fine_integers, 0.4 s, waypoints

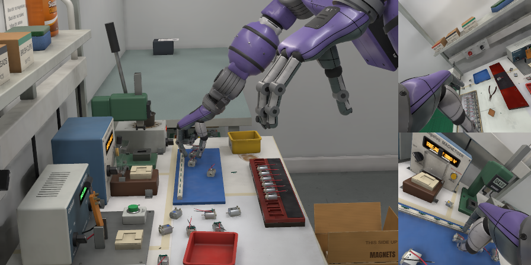R 431 -568 45, 0 0 -100, 84 -55 0, 12, tips 15 28 124, 15 66 125, 6 43 74, -10 40 66. L 534 264 370, 0 0 -100, -100 0 0, 96, tips 15 12 123, 21 -106 124, 4 -106 125, -13 -107 122. Base. Camera 903 948 570, -30 -91 -28, -95 32 -3
43076,-56838,4453,-27586,-14968,-52,1179,1512,2778,12446,1499,6574,12514,637,4339,7388,-989,4025,6575,53384,26360,37030,-22219,22209,-36,9600,1501,1199,12308,2111,-10567,12423,397,-10620,12530,-1255,-10690,12154,0,0,0

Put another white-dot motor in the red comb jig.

43006,-56863,3277,-27625,-14843,-21,1234,1522,2757,12449,1478,6557,12511,627,4335,7392,-996,4056,6600,53398,26363,37023,-22220,22209,-34,9600,1500,1199,12308,2112,-10567,12423,397,-10620,12530,-1256,-10690,12154,8,7,0
